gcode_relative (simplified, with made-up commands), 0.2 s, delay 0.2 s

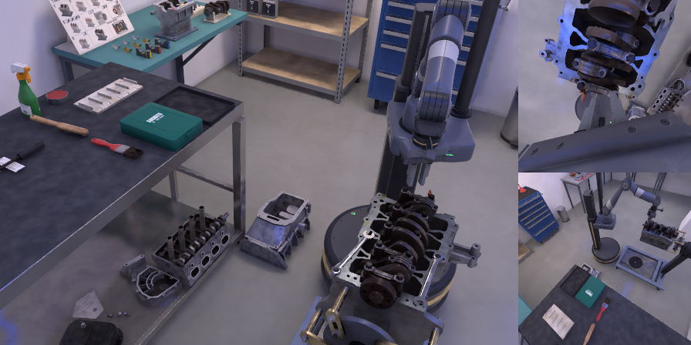R 582 -100 1044, 0 1 -100, 28 -96 -1, 22. Base. Camera 1714 -376 1864, -80 -10 -60, -14 99 2

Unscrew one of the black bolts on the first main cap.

G91 G1 X-3.2 Y-8.6 Z-2.8 A-0.1 B0.0 C-4.1 S22.0
